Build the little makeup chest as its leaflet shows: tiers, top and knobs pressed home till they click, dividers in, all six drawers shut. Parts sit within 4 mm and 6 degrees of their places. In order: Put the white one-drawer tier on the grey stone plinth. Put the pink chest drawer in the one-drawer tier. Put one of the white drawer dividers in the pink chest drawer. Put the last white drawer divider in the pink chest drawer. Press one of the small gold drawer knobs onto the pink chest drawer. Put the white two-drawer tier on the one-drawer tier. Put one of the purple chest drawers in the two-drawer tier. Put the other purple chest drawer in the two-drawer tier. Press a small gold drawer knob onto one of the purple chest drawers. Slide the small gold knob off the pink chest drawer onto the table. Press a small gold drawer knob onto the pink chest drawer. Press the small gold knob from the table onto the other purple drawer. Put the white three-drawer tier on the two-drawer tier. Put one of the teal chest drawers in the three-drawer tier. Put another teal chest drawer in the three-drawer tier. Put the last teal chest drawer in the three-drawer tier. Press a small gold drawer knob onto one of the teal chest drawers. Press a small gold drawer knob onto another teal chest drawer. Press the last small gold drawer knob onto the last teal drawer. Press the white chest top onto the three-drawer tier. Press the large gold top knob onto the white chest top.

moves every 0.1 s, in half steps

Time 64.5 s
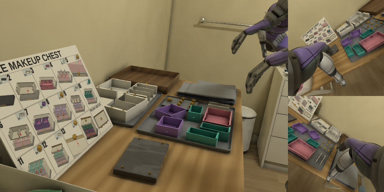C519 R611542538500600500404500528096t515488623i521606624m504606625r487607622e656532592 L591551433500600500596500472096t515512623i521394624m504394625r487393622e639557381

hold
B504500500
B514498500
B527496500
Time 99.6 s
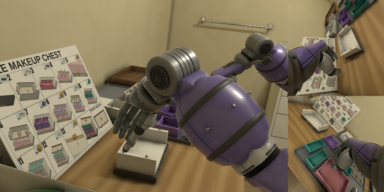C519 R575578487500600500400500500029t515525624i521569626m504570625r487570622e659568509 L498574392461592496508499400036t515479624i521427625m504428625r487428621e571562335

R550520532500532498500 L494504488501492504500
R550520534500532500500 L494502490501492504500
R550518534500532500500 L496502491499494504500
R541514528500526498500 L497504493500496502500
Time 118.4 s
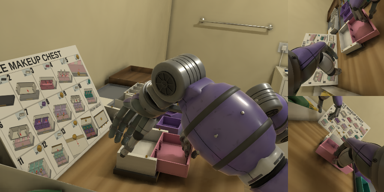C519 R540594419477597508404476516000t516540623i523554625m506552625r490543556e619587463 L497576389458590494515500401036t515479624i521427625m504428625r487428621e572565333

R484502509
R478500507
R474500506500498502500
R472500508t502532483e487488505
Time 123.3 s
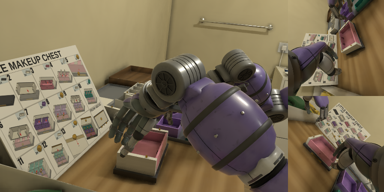C519 R533580440481598509402481495023t515528624i524566626m506566625r490540566e615576476 L497576389458590494515500401036t515479624i521427625m504428625r487428621e572565333

R543494570506476491500
R544496568507476489500e542484567
R543496570507476489500
R542496567506476491500
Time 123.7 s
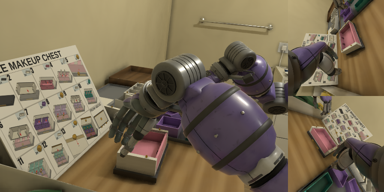C519 R543579454485598510403488477023t515528624i524566626m506566625r490540566e624573490 L497575389458590494515500401036t515479624i521427625m504428625r487428621e572565333

R542498567506476491500
R543496570506476491500
R543496570506476493500
R542498569506476493500
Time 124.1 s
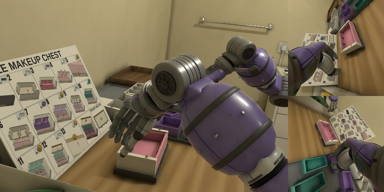C519 R552578469488598513409494459023t515528624i524566626m506566625r490540566e635569501 L497576389458590494515500401036t515479624i521427625m504428625r487428621e572565333

R539500571505476495500
R541502571505474497500
R543500572505472497500
R541502571504472499500
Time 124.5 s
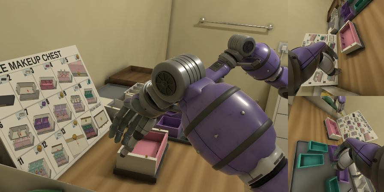C519 R561578484488598514419498442023t515528624i524566626m506566625r490540566e647565509 L497575389458590494515500401036t515479624i521427625m504428625r487428621e572565333

R539506573504472501500
R539506573504470501500
R539504573502470500500
R539504573501470502500
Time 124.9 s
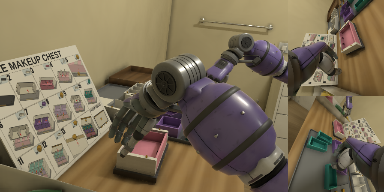C519 R570579500483598513433498425023t515528624i524566626m506566625r490540566e658560514 L497575389458590494515500401036t515479624i521427625m504428625r487428621e572565333

R539506573501470502500
R539508573504468501500
R540508569504470501500
R541508571503470503500
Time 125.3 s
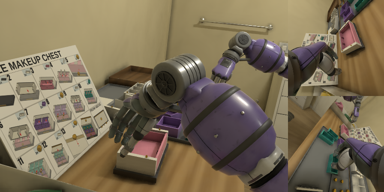C519 R578580515479597510452499412023t515528624i524566626m506566625r490540566e663557516 L497576389458590494515500401036t515479624i521427625m504428625r487428621e572565333

R539508573503470503500
R537508570504470501500
R537512564502472500500
R528518549502480500500
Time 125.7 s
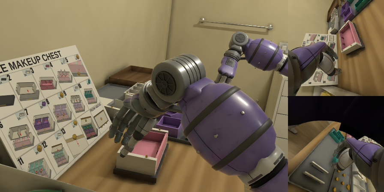C519 R586583529475597506471498404023t515528624i524566626m506566625r490540566e663554516 L497576389458590494515500401036t515479624i521427625m504428625r487428621e572565333

R517524535502488500500
R510530521
R504534511
R501528506
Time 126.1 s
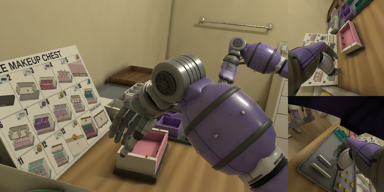C519 R588589533474596506475499403023t515528624i524566626m506566625r490540566e662555516 L497575389458590494515500401036t515479624i521427625m504428625r487428621e572565333

R501518504
R500510502
hold
hold
hold
